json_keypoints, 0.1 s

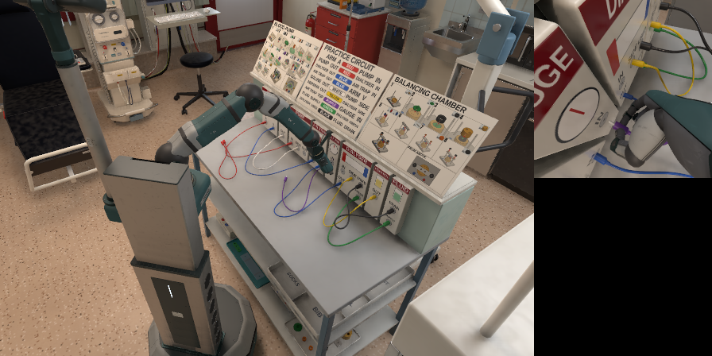R 490 -523 978, 72 3 -69, -54 -59 -59, 2, tips 19 34 106, 20 56 108, 6 45 62. Base. Camera -825 -526 1978, 75 16 -64, 21 -98 0
{"arm": {"points": [403.2, -526.3, 1061.3, 495.9, -516.5, 984.8, 484.1, -529.4, 972.0], "thumb": [19.0, 34.3, 106.2], "index": [19.6, 56.4, 108.0], "middle": [6.4, 45.4, 61.6]}, "base": [0.0, 0.0, 0.000]}

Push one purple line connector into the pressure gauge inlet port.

{"arm": {"points": [406.0, -529.9, 1062.1, 498.4, -520.5, 985.4, 487.3, -532.6, 973.3], "thumb": [19.9, 41.9, 102.8], "index": [20.5, 48.3, 102.8], "middle": [6.3, 45.4, 61.5]}}
